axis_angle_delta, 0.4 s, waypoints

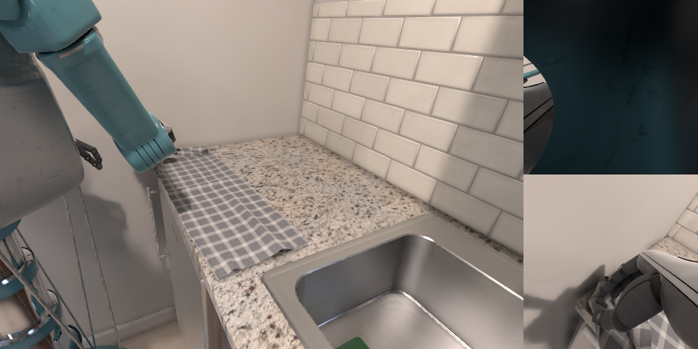R 515 -22 948, 19 29 -94, 91 -42 5, 32, tips 15 24 124, 21 70 125, 4 70 126. L 251 45 963, 14 -11 -98, -76 63 -18, 96, tips 15 12 123, 21 -106 124, 4 -106 125. Camera -243 -619 1324, 85 25 -46, 30 -95 5

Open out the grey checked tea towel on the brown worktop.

right position: -0.1 -4.4 3.0; rotation: -0.86 0.47 0.19 9.2; gripper: 3.1; thumb: 0.0 0.0 0.0; index: 0.0 0.0 0.0
left position: 0.0 0.0 0.0
